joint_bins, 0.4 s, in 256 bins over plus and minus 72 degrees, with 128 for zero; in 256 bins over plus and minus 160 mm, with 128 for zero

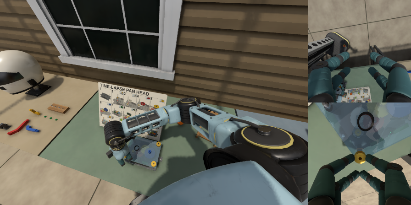R joints 55 21 -85 106 -120 86 68, 341 16 88, -4 11 -99, -97 -26 1, 19, tips 19 -16 131, 19 19 131, -19 7 127, -19 -8 127. L joints 96 120 -68 126 -75 113 44, 236 472 372, 0 0 -100, 82 57 0, 40, tips 19 28 131, 19 -28 131, -19 -28 131, -19 27 131. Torso joints 797. Base. Head -30 48. Camera 121 -39 675, 58 -33 -74, -50 -87 0

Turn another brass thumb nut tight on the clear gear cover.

116 126 138 129 109 138 207 6 127 131 127 128 122 126 128 122 126 128 133 126 128 128 128 128 128 128 128 92 128 128 128 128 128 128 128 128 128 128 128 128 128 128 128 128 128 128
